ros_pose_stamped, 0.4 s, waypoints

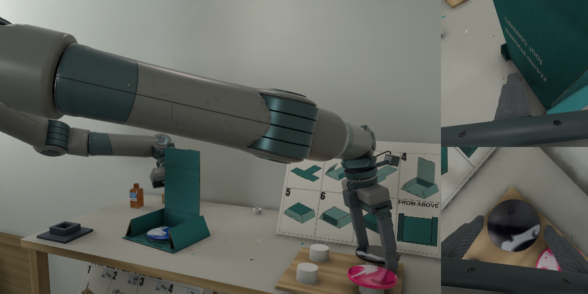R 786 -476 48, 20 -13 -97, -56 -83 0, 112. L 666 57 42, -16 -69 -71, -97 22 0, 0. Base. Camera -81 -884 421, 68 72 -15, 73 -69 -1
right_pose: {position: {x: 0.7861, y: -0.4765, z: 0.0478}, orientation: {x: 0.948, y: -0.294, z: 0.115, w: 0.034}}
right_gripper: {position: 0.1125}
left_pose: {position: {x: 0.6664, y: 0.0570, z: 0.0417}, orientation: {x: 0.576, y: -0.723, z: 0.238, w: 0.299}}
left_gripper: {position: 0.0000}
base: {forward: 0.0000, left: 0.0000, turn_left: 0.000}

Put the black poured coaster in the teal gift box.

right_pose: {position: {x: 0.7863, y: -0.4765, z: 0.0471}, orientation: {x: 0.948, y: -0.293, z: 0.116, w: 0.038}}
right_gripper: {position: 0.0865}
left_pose: {position: {x: 0.6663, y: 0.0571, z: 0.0417}, orientation: {x: 0.576, y: -0.723, z: 0.239, w: 0.299}}
left_gripper: {position: 0.0004}
